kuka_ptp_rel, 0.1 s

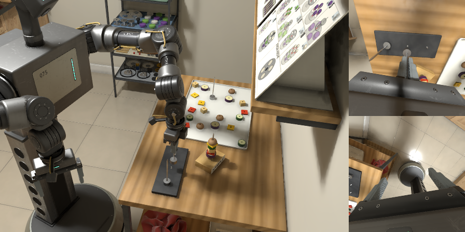R joints 131 47 -119 133 -74 21 -153, 402 -310 224, 0 0 -100, -57 -82 0, 110. L joints 103 6 -111 77 -74 17 168, 584 85 129, 0 0 -100, -13 99 0, 4. Torso joints 780. Base. Camera 1005 -741 1053, -35 69 -63, 88 48 3

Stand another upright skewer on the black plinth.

R: PTP_REL {A1 -0.01, A2 0.03, A3 -0.02, A4 -0.03, A5 0.00, A6 -0.01, A7 -0.06}
L: PTP_REL {A1 -0.78, A2 0.07, A3 -0.04, A4 0.39, A5 0.36, A6 -0.84, A7 0.38}
L: GRIP(0.0)
